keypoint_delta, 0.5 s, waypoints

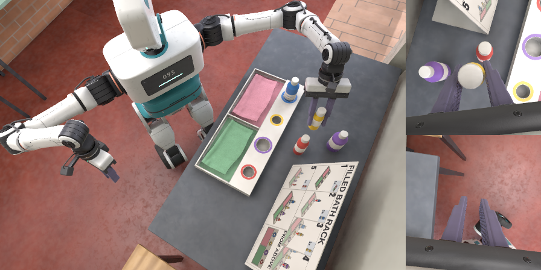R -411 859 250, 1 98 -18, -86 10 51, 22. L 312 883 435, -4 92 -39, -99 2 12, 35. Base. Camera 1063, -10 91 41, 99 11 0

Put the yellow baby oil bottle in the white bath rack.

R500501500496500503504499498 L404550569522499493502501511 B500500500
